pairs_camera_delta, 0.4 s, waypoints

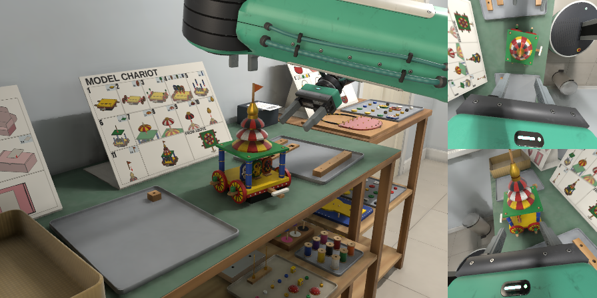R 183 -69 1043, -68 67 -29, -59 -27 76, 75. L 41 -185 878, 1 94 34, 59 27 -76, 55. Base. Camera 436, 0 -94 -33

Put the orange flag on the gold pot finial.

R: position x=-1 y=+0 z=-1 rotation rx=+0.1 ry=+0.0 rz=-0.1 | L: position x=-47 y=+22 z=-62 rotation rx=-0.1 ry=+0.2 rz=-0.2 grip=+14 | base forward=+0 left=+0 turn_left=+0.0
